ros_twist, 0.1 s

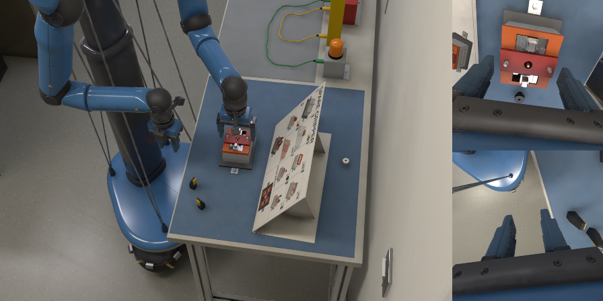R 253 -115 114, 0 0 -100, 94 34 0, 38. L 390 60 104, 0 0 -100, -87 -49 0, 94. Base. Camera 1196 -787 1682, -41 40 -82, 75 65 -6

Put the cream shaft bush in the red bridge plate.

right_twist: {linear: {x: 0.000, y: 0.000, z: 0.000}, angular: {x: 0.00, y: 0.00, z: 0.00}}
right_gripper: {position: 0.038}
left_twist: {linear: {x: 0.012, y: 0.153, z: 0.082}, angular: {x: -0.01, y: -0.01, z: -0.69}}
left_gripper: {position: 0.054}
cmd_vel: {linear: {x: 0.000, y: 0.000}, angular: {z: 0.00}}
